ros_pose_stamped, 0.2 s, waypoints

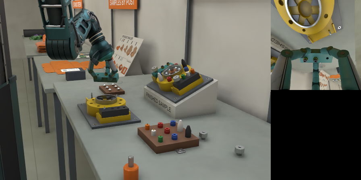R 193 386 127, 7 33 -94, -76 63 16, 40, tips 0 -25 149, 21 12 149, -32 18 152. Base. Camera 294 -811 400, 2 96 -27, 100 -2 0
pose: {position: {x: 0.1926, y: 0.3856, z: 0.1273}, orientation: {x: -0.408, y: 0.897, z: 0.138, w: 0.104}}
gripper: {position: 0.0404}
thumb: {thumb_x: 0.0000, thumb_y: -0.0248, thumb_z: 0.1491}
index: {index_x: 0.0208, index_y: 0.0120, index_z: 0.1486}
middle: {middle_x: -0.0317, middle_y: 0.0183, middle_z: 0.1520}
base: {forward: 0.0000, left: 0.0000, turn_left: 0.000}

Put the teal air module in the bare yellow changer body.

pose: {position: {x: 0.1841, y: 0.3777, z: 0.1236}, orientation: {x: -0.512, y: 0.855, z: 0.061, w: 0.061}}
gripper: {position: 0.0259}
thumb: {thumb_x: 0.0000, thumb_y: -0.0178, thumb_z: 0.1462}
index: {index_x: 0.0094, index_y: 0.0048, index_z: 0.1430}
middle: {middle_x: -0.0075, middle_y: 0.0036, middle_z: 0.1414}
